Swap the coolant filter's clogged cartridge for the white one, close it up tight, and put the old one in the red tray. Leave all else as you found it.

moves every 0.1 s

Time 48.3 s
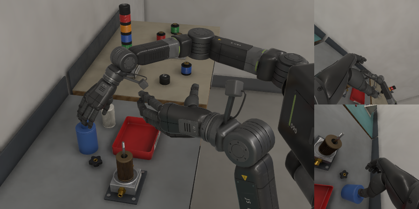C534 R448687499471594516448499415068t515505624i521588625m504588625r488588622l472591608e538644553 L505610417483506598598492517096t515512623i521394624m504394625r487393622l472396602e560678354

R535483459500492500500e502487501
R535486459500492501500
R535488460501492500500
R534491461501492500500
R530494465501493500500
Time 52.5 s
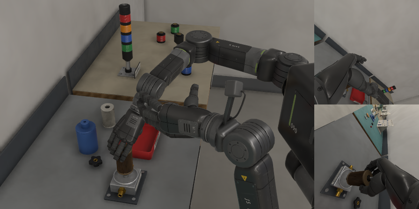C534 R473696468467594512467500406047t515516624i521578626m504578625r488571622l473574609e537646551 L505610417483506598598492517096t515512623i521394624m504394625r487393622l472396602e560678354

R501449499e500477498
R501444499e500477497
R501444499e500478495
R501449500e500477494
R501457501
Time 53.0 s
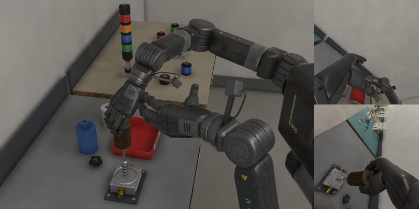C534 R473669468467594512467500405047t515516624i521578626m504578625r488571622l473574609e537635550 L505610417483506598598492517096t515512623i521394624m504394625r487393622l472396602e560678354

R502468506500502500500
R503480515500504500500
R505493528500505500500
R506505540500507500500
R507514547500508500500
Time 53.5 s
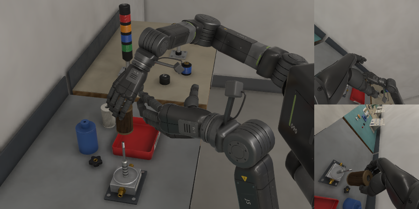C534 R475664480468594514460500409047t515516624i521578626m504578625r488571622l473574609e542633556 L505610417483506598598492517096t515512623i521394624m504394625r487393622l472396602e560678354

R507521549500509500500
R507526548500509500500e527511530
R507528546500509500500
R507530545500509500500
R507532544501509499500t499514498i500491499
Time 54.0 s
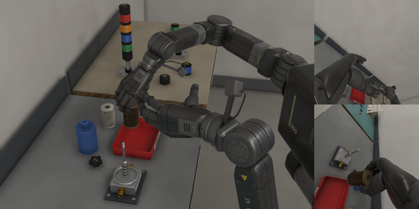C534 R478678504470594519446500416047t515516624i521578626m504578625r488571622l473574609e555639571 L505610417483506598598492517096t515512623i521394624m504394625r487393622l472396602e560678354

R506535541501509499500
R506536538500509500500
R505535532500508500500
R505533525500507500500
R503526515501506500500
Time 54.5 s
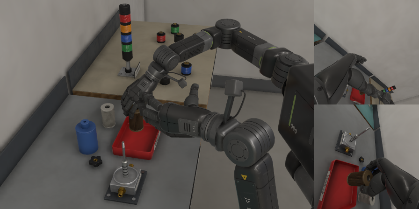C534 R480696521474594523435500424047t514516624i521578626m504578625r488571622l473574609e566646578 L505610418483506598598492517096t515512623i521394624m504394625r487393622l472396602e560678354

R502519508501504501500
R502511503
hold
R502500499500500500500t502514498
hold
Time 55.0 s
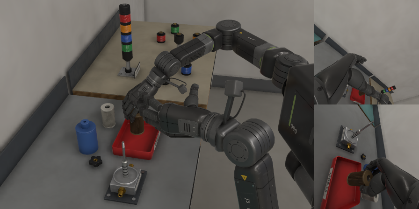C534 R480701523474594524433500426047t514516624i521578626m504578625r488571622l473574609e568648579 L505610417483506598598492517096t515512623i521394624m504394625r487393622l472396602e560678354

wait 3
R501497498
hold
hold
R501498499
hold
hold
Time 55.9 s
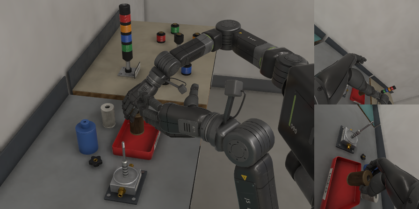C534 R480700522474594524433500426047t515516624i521578626m504578625r488571622l473574609e567648579 L505610417483506598598492517096t515512623i521394624m504394625r487393622l472396602e560678354

R502505498
R502513498
R502522498
R501525499e498502499
R501522500
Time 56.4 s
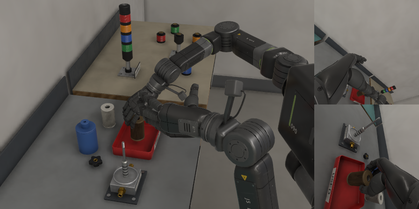C534 R480709522474594524433500426047t515516624i521578626m504578625r488571622l473574609e567649579 L505610417483506598598492517096t515512623i521394624m504394625r487393622l472396602e560678354

R501515500t500511498i500493499m500496499
R502511499t500504500i500498500m500499500
R501506499t500499500i500501500m500501500r500501500l500501500
R501503499t500499500i500501500m500501500r500502500l500502500
Rt500499500i500502500m500502500r500503500l500503500
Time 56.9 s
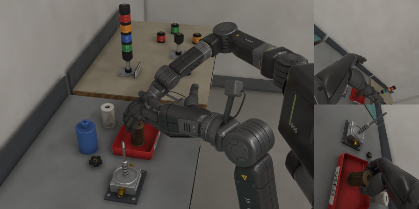C534 R480714522474594524433500426050t514514624i521579626m504579626r488572622l473575609e566650578 L505610417483506598598492517096t515512623i521394624m504394625r487393622l472396602e560678354

Rt500498500i500503500m500503500r500503500l500503500
Rt501494500i500506500m500506500r500507500l500507500
Rt501491500i500508500m500508500r500513500l500511500
Rt501493500r500513500l500510500
Rt500497500
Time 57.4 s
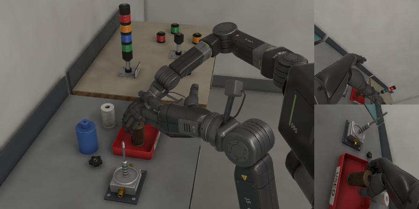C534 R480715522474594524433500426067t515506624i521587626m504587626r488585622l473587610e566650578 L505610417483506598598492517096t515512623i521394624m504394625r487393622l472396602e560678354

Rl500502500
R501494499l500502499
R501486499
R500477500500501500500
R499473502500502500500
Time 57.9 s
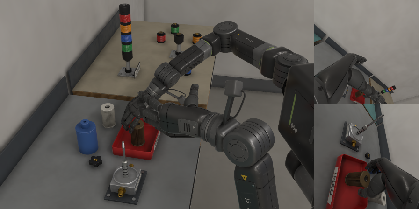C534 R480711522474594524433500426068t515505624i521588626m504588626r488589622l473587610e566649578 L505610417483506598598492517096t515512623i521394624m504394625r487393622l472396602e560678354

R491472510500505501500
R480474521501508501500
R470477531501510500500
R464481536501511500500
R460486539501512501500
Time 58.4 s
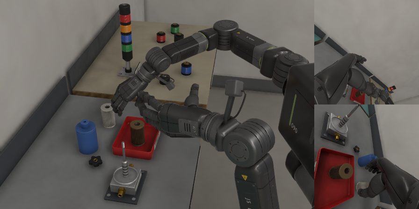C534 R469699534477593528423500436068t515505624i521588626m504588626r488589622l473587610e564647577 L505610417483506598598492517096t515512623i521394624m504394625r487393622l472396602e560678354

R460490540501512502500e482495489
R463495537501511501500
R468500533501510501500
R477505524501508501500
R486508515501505501500
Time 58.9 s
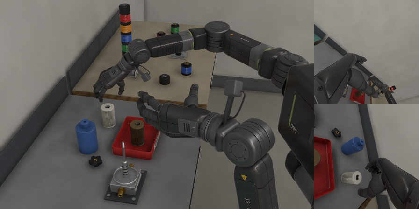C534 R452698552482593532413500451068t515505624i521588626m504588626r488589622l473587610e555646571 L505610417483506598598492517096t515512623i521394624m504394625r487393622l472396602e560678354

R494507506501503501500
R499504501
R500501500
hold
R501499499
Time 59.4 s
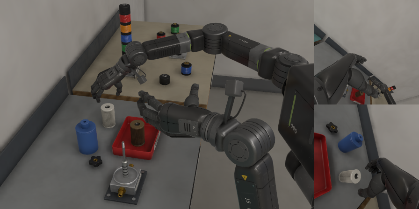C534 R450700554483593533412500453068t515505624i521588626m504588626r488589622l473587610e554647570 L505610417483506598598492517096t515512623i521394624m504394625r487393622l472396602e560678354

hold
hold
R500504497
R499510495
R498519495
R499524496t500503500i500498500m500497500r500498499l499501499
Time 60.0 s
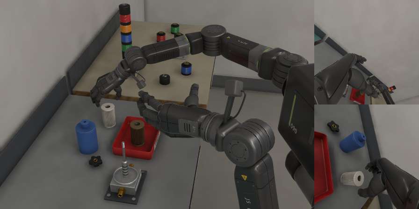C534 R449704553483593533412500453068t515505624i521588626m504588626r488589622l473587610e553649569 L505610417483506598598492517096t515512623i521394624m504394625r487393622l472396602e560678354

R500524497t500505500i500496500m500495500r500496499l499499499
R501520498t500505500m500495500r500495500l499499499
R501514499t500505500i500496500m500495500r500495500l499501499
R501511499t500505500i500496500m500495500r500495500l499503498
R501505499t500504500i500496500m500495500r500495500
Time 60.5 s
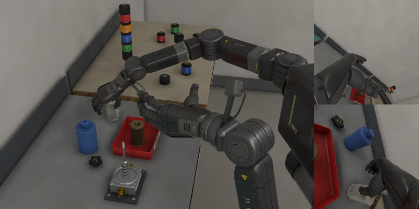C534 R449715552483593533412500453054t515512624i521582626m504580626r488581621l473582611e551652568 L505610417483506598598492517096t515512623i521394624m504394625r487393622l472396602e560678354

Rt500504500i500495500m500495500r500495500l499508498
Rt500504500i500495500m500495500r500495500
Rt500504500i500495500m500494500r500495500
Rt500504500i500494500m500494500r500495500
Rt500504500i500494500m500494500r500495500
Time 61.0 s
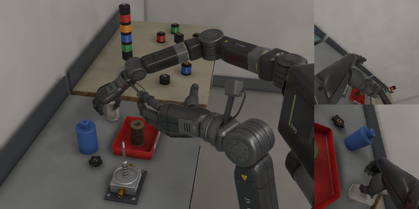C534 R449715552483593533412500453039t515518624i521574626m504571626r488573621l472590609e551652568 L505610417483506598598492517096t515512623i521394624m504394625r487393622l472396602e560678354

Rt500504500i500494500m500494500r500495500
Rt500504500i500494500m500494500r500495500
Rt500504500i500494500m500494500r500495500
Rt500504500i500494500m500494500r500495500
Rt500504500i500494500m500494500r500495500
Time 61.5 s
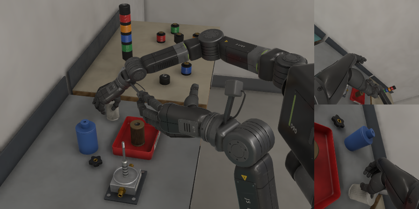C534 R449715552483593533412500453024t515524624i521564626m504562626r488565621l472590609e551652568 L505610417483506598598492517096t515512623i521394624m504394625r487393622l472396602e560678354

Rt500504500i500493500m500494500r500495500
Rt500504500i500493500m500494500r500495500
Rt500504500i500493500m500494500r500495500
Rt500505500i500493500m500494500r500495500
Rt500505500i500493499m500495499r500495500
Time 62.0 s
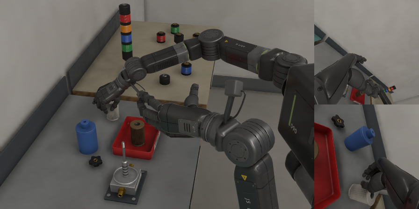C534 R449715552483593533412500453008t515530625i521554626m504553626r488558622l472590609e551652568 L505610417483506598598492517096t515512623i521394624m504394625r487393622l472396602e560678354

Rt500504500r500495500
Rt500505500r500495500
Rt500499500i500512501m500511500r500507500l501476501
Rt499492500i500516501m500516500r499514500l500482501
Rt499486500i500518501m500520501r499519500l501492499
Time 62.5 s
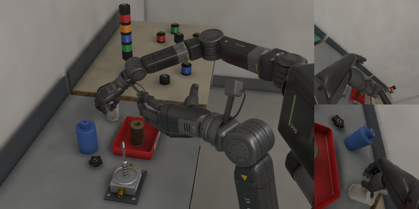C534 R449715552483593533412500453019t515529625i521563626m504563625r487564622l472571610e551652568 L505610417483506598598492517096t515512623i521394624m504394625r487393622l472396602e560678354

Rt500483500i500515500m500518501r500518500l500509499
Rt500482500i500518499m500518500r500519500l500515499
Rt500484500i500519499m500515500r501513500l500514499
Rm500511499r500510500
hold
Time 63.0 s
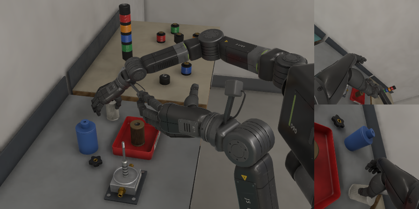C534 R449715552483593533412500453066t515506625i521588625m504587625r488587622l472590609e551652568 L505610417483506598598492517096t515512623i521394624m504394625r487393622l472396602e560678354

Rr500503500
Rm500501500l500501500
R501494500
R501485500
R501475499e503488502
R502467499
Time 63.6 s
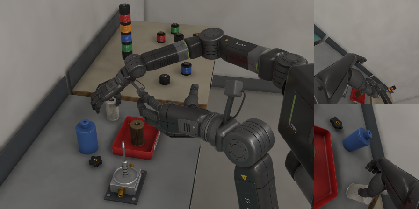C534 R449711552483593533412500453068t515505625i521588625m504588625r488588622l472591609e552651568 L505610417483506598598492517096t515512623i521394624m504394625r487393622l472396602e560678354

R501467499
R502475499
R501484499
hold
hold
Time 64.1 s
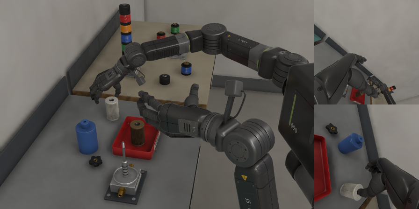C534 R449700552483593533412500453068t515505625i521588625m504588625r488589622l472591609e553647569 L505610417483506598598492517096t515512623i521394624m504394625r487393622l472396602e560678354

R501498499
hold
R501496499
R502490502
R503483505
R505482514
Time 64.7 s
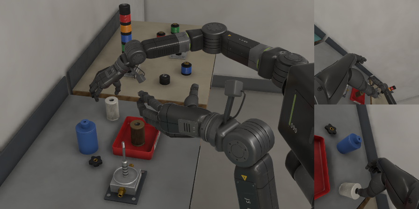C534 R449697553482593533412500453068t515505625i521588625m504588625r488589622l472591609e553646570 L505610417483506598598492517096t515512623i521394624m504394625r487393622l472396602e560678354

R507487522
R507498527
R506508524
R505514516
R503513507
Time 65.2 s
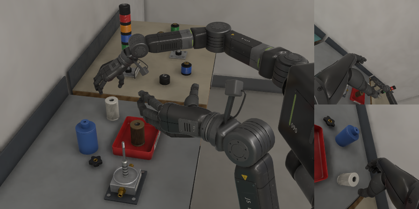C534 R452698564483593533412500453068t515505625i521588625m504588625r488589622l472591609e557647573 L505610418483506598598492517096t515512623i521394624m504394625r487393622l472396602e560678354

R502507501501500501500
hold
hold
hold
hold
R501505499
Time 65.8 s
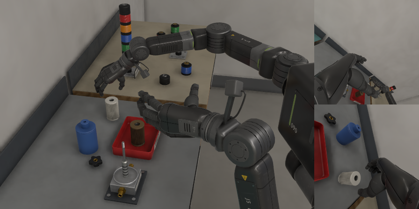C534 R452700565482592534412500453068t515505625i521588625m504588625r488589622l472591609e558648573 L505610417483506598598492517096t515512623i521394624m504394625r487393622l472396602e560678354

R501512499
R501520499
R501524499499500499500t500501500i500497500m500497500r500498500l500497501
R501523498t500504500i500495500m500495500r500495500l500495501
R501519498500500500500i500495500m500495500e496502497
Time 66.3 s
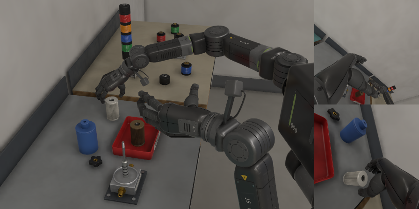C534 R452710565483593533411500453065t515506625i521586625m504586625r488586622l472588610e556651572 L505610417483506598598492517096t515512623i521394624m504394625r487393622l472396602e560678354

R501514499i500495500m500495500r500495500l500497500e497501498
R501509500t500503500i500495500m500495500r500495500l500497499
R502505499t500503500i500495500m500495500r500495500l500497500
R501501499t500504500i500495500m500495500r500495500l500496500
Rt500504500i500495500m500495500r500495500l500495500
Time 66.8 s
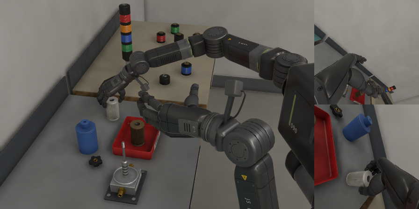C534 R452715564482593533411500453053t515511625i521579625m504579625r488579622l472583609e556652572 L505610417483506598598492517096t515512623i521394624m504394625r487393622l472396602e560678354

Rt500504500i500495500m500495500r500495500
Rt500502500i500499500m501500500r500495500l500495500
Rt501508499i500497499m500500499l500496500
Rt501514498i500495499m500498499
Rt501514498i499493499m500496499
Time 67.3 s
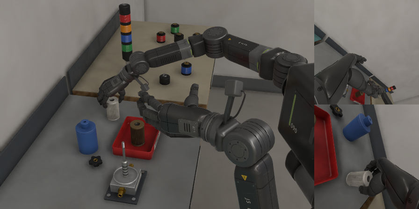C534 R452715565483593534411500453048t515514624i521577625m504578625r488572622l472575609e556652571 L505610417483506598598492517096t515512623i521394624m504394625r487393622l472396602e560678354

Rt501514498i499490499m500494499r500499500l500498500
R502494497500499500500m500493499r500498500l500497500
R503487492500498500500l500498500
R505478483500495500500t500514498
R508471472500493500500
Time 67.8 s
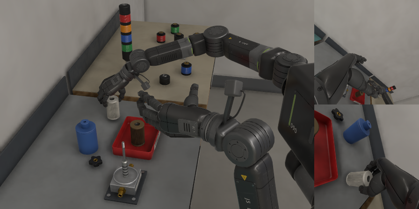C534 R452711562482593533413500451047t515514624i521576625m504576625r488570622l472572609e557651572 L505610418483506598598492517096t515512623i521394624m504394625r487393622l472396602e560678354

R510467463500491501500
R511466456500490500500
R512466454500489500500
R512467453500489500500
R512467453500489500500e496489497
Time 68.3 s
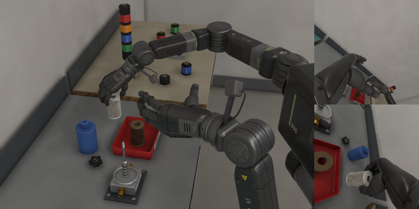C534 R457696541475592529423500436047t515514624i521576625m504576625r488570622l472572609e558647573 L505610417483506598598492517096t515512623i521394624m504394625r487393622l472396602e560678354

R512468452500489499500e493488494
R512469452500489499500e490488492
R512470451500489500500
R513472452500490500500
R513471451499490500500
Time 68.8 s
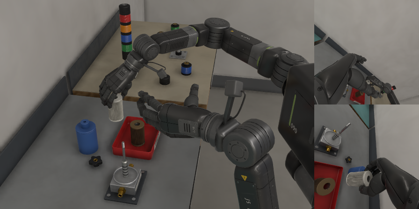C534 R462681517471592525436500423047t515514624i521576625m504576625r488570622l472572609e553641569 L505610417483506598598492517096t515512623i521394624m504394625r487393622l472396602e560678354

R513471450499489500500
R513473450500489500500e484488483
R512473450500489500500e484484481
R513474449500489500500e482485478
R513476450500490500500e482489477
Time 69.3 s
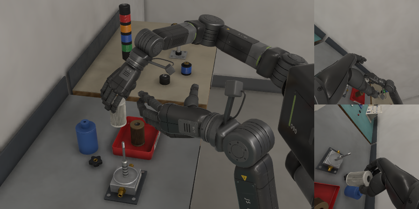C534 R467669494467593519450500413047t515514624i521576625m504576625r488570622l472572609e545635561 L505610417483506598598492517096t515512623i521394624m504394625r487393622l472396602e560679354

R513478450500490500500e483488476
R512484453500491500500
R510490460500492500500
R508497469499493500500
R506504481499495500500
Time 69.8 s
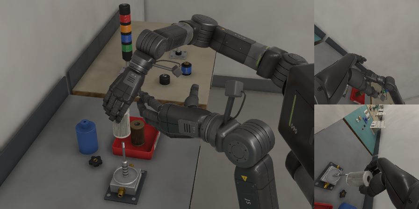C534 R472662470465593513466500406047t515514624i521576625m504576625r488570622l472572609e538631550 L505610417483506598598492517096t515512623i521394624m504394625r487393622l472396602e560678354

R504506491
R502504498500499500500t499515498i500491499
hold
hold
hold
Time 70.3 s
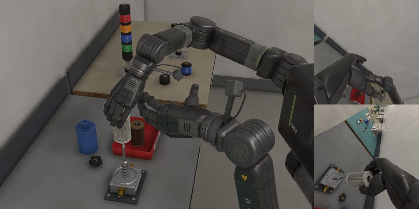C534 R473664467464593512468500405047t514514624i521576626m504577625r488570622l472572609e537632549 L505610417483506598598492517096t515512623i521394624m504394625r487393622l472396602e560678354

hold
hold
R501499501
hold
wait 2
R502508499
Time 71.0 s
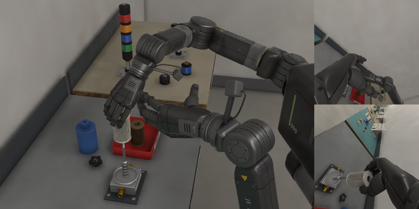C534 R473664468464593512468500405047t514514624i521576626m504577625r488570622l472572609e537632549 L505610417483506598598492517096t515512623i521394624m504394625r487393622l472396602e560678354

R502517498499500499500t502515499
R502527498
R501531499e499512502
R501533500e499511501
R501532500e499512501
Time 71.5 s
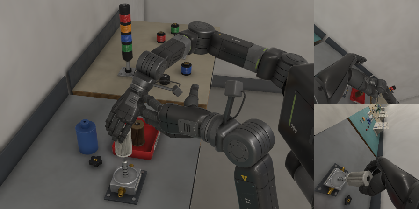C534 R473679467465593511468500405047t515514625i521576626m504576625r488570622l472572609e537637551 L505610417483506598598492517096t515512623i521394624m504394625r487393622l472396602e560678354

R502529500e499513501
R502527500e500512502
R501522500
R501518500
R501517500
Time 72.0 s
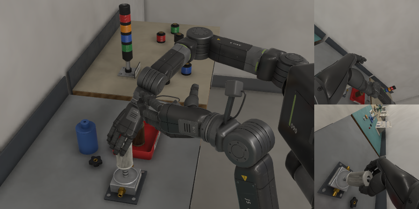C534 R473691467465593511468499405047t515514625i521576626m504576625r488570622l472572609e537643551 L505610417483506598598492517096t515512623i521394624m504394625r487393622l472396602e560678354

R501516500
R501516500
R501515500
R501516500
R501516500
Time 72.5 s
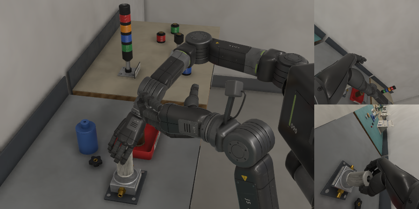C534 R473700467465593511468499405047t515514625i521576626m504576625r488570622l472572609e537647551 L505610417483506598598492517096t515512623i521394624m504394625r487393622l472396602e560678354

R501514500
R502512500
R502507500
Rt500515498
hold
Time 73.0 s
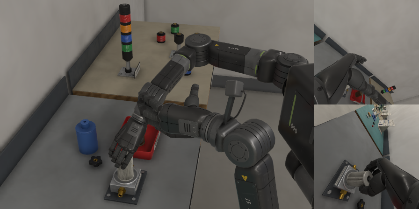C534 R473704467465593511468499405047t514514625i521576626m504577625r488570622l472572609e536649551 L505610417483506598598492517096t515512623i521394624m504394625r487393622l472396602e560678354

hold
R501501500t501511499i500493499m500496499
Rt500504500i500498500m500498500
Rt500499500i500501500m500501500r500501500l500501500
Rt500499500i500501500m500501500r500502500l500502500
Rt500498500i500502500m500502500r500503500l500503500
Rt501498500i500502500m500502500r500503500l500503500
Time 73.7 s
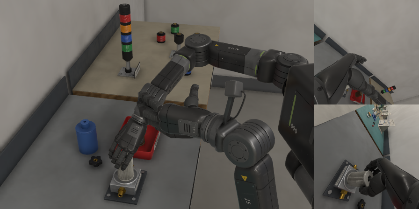C534 R473705467465593511468499405051t514512625i521578626m504578625r488572622l472574609e536650551 L505610417483506598598492517096t515512623i521394624m504394625r487393622l472396602e560678354

Rt501495500i500506500m500505500r500507500l500507500
R501498500t501492500i500510500m500510500r500513500l501513500
Rt501494500m500508500r500513500
Rr500509500
R501497500
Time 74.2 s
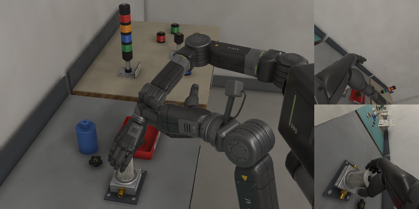C534 R473705467465593511468499405069t515505625i521588626m503588625r488588622l473588609e536650551 L505610417483506598598492517096t515512623i521394624m504394625r487393622l472396602e560678354

R501490500t500500499l500502499
R501483500t500501500i500499500m501497500r500498500l500498500e500490500
R500477500t500507500i500493500m501491500r500492500l499495500
R499475503500501500500t500512500i500489500m500489500r500489500l500494500
R492475511500503500500i500490500m500495500r500495499l500496500
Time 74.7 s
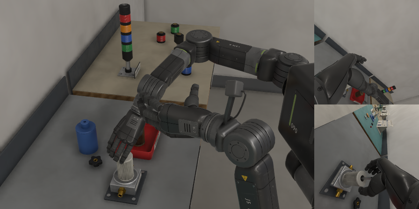C534 R473697468465593511468499405056t515511625i521582626m504580626r488581622l473583609e537646551 L505610417483506598598492517096t515512623i521394624m504394625r487393622l472396602e560678354

R483476521500505500500t500503500i500496500m500496500r500496499l500496500
R474480532500507500500m500499500
R468483539500508500500t500503499i500497499m500497499
R465486543500509500500t500501500i500499500m500499500e503495504
R465489544501509500500t500504500i500497500m500499500
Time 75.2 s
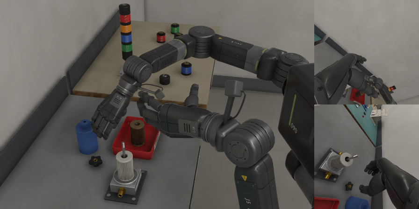C534 R458687486468593516455499411045t515516624i521576625m504576625r488577621l472580609e539643554 L505610417483506598598492517096t515512623i521394624m504394625r487393622l472396602e560678354

R465490544501509500500t500500501i500501500m500501500
R465492543500508500500
R465495543500508500500t500499500
R465498543500508500500
R470502537500508500500
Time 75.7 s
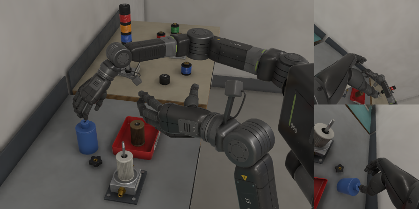C534 R442685506471594520444500417045t515517625i521577625m504577625r488577621l472580609e537644552 L505610417483506598598492517096t515512623i521394624m504394625r487393622l472396602e560678354

R475504530500507501500e491501487
R485506519501504501500
R492506511501503501500
R497505504
R499502501
